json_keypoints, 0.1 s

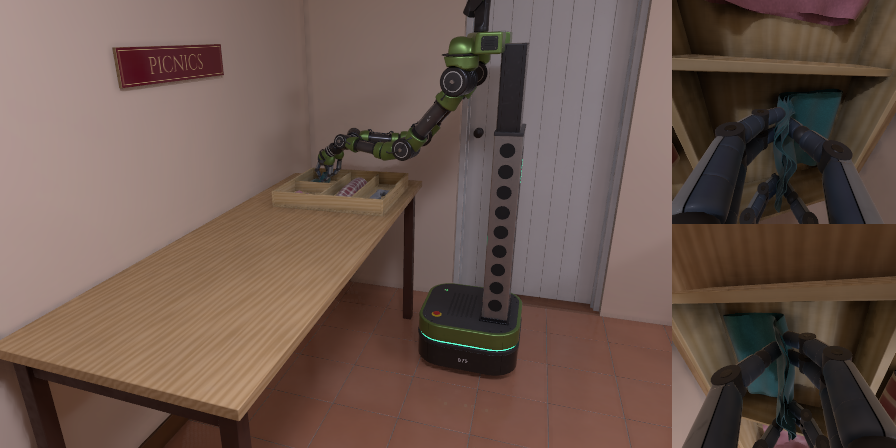R 775 -64 66, 26 7 -96, -96 -4 -26, 0, tips 0 -10 146, 12 7 148, -12 6 148. L 773 56 67, 27 -6 -96, 96 -1 27, 0, tips 0 6 146, 12 -7 148, -12 -7 148. Base. Camera -236 2348 726, 36 -87 -34, -93 -37 -3
{"right": {"points": [743.8, -71.5, 181.6, 784.8, -63.2, 68.7, 765.5, -64.0, 63.4], "thumb": [0.0, -9.6, 146.3], "index": [11.5, 7.1, 147.8], "middle": [-11.5, 6.5, 148.2]}, "left": {"points": [740.1, 63.4, 182.7, 782.3, 55.7, 70.1, 763.1, 55.9, 64.7], "thumb": [0.0, 5.5, 146.2], "index": [11.5, -7.1, 147.5], "middle": [-11.5, -7.2, 147.5]}, "base": [0.0, 0.0, 0.000]}

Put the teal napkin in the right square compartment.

{"right": {"points": [739.0, -70.6, 171.6, 775.9, -62.7, 57.2, 756.4, -63.6, 52.6], "thumb": [0.0, 9.4, 136.9], "index": [11.5, -7.8, 140.2], "middle": [-11.5, -9.7, 140.4]}, "left": {"points": [736.5, 63.6, 172.8, 773.7, 55.1, 58.6, 754.1, 55.2, 54.0], "thumb": [0.0, -11.9, 136.7], "index": [11.5, 7.2, 140.7], "middle": [-11.5, 7.8, 140.6]}, "base": [0.0, -0.1, 0.000]}
